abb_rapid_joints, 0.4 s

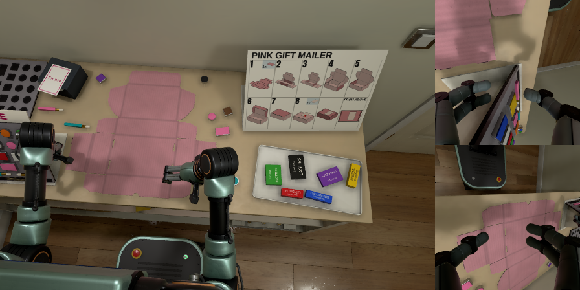R joints -5 7 124 39 -113 -72, 366 -149 132, 0 47 -88, 0 88 47, 59, tips 0 -39 137, 12 37 138, -12 37 138. L joints 2 -6 107 -30 -113 -21, 394 294 75, -11 36 -93, -97 15 18, 49, tips 0 33 132, 12 -33 133, -12 -33 133. Torso joints 766. Base. Camera 165 -270 1004, 34 2 -94, 7 -100 0
T_ROB_R: MoveAbsJ [-4.9,7.2,123.5,38.7,-112.5,-72.2], vmax, fine, tool0;
T_ROB_R: g_MoveTo 59.0;
T_ROB_R: Set_thumb [0.0,-38.8,137.1];
T_ROB_R: Set_index [11.5,37.3,138.1];
T_ROB_R: Set_middle [-11.5,37.3,138.1];
T_ROB_L: MoveAbsJ [1.9,-6.4,107.2,-30.2,-113.1,-21.0], vmax, fine, tool0;
T_ROB_L: g_MoveTo 49.0;
T_ROB_L: Set_thumb [0.0,33.3,132.2];
T_ROB_L: Set_index [11.5,-32.8,133.1];
T_ROB_L: Set_middle [-11.5,-32.8,133.1];
Set_torso [766.0];
Set_base [0.0,0.0,0.0];

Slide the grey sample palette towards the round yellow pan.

T_ROB_R: MoveAbsJ [-4.9,7.3,123.5,38.7,-112.5,-72.2], vmax, fine, tool0;
T_ROB_R: g_MoveTo 59.6;
T_ROB_R: Set_thumb [0.0,-39.6,137.6];
T_ROB_R: Set_index [11.5,37.5,138.1];
T_ROB_R: Set_middle [-11.5,37.5,138.1];
T_ROB_L: MoveAbsJ [3.1,-6.4,103.6,-35.9,-112.6,-24.1], vmax, fine, tool0;
T_ROB_L: g_MoveTo 51.2;
T_ROB_L: Set_thumb [0.0,34.5,132.2];
T_ROB_L: Set_index [11.5,-33.9,132.8];
T_ROB_L: Set_middle [-11.5,-33.9,132.8];
Set_base [0.1,0.0,0.0];
